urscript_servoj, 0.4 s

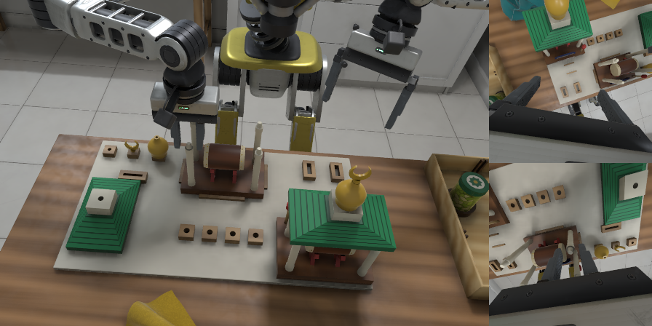R joints 90 46 -86 110 -89 94 -116, 416 -174 160, 0 0 -100, 0 -100 0, 32. L joints 109 50 -89 125 -85 82 -134, 395 129 257, 30 -17 -94, -50 -87 0, 110. Torso joints 374. Base. Camera 925 -79 701, -65 2 -76, -4 100 6
servoj([1.5668, 0.8022, -1.4945, 1.9167, -1.5510, 1.6440, -2.0255]) # right
rq_move(182) # right
servoj([1.9066, 0.8735, -1.5471, 2.1748, -1.4816, 1.4291, -2.3380]) # left
rq_move(1) # left
set_torso([0.374])
set_base([0.000, 0.000, 0.0000])

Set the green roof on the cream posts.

servoj([1.6160, 0.8383, -1.4583, 1.8716, -1.5022, 1.7030, -1.9724]) # right
rq_move(170) # right
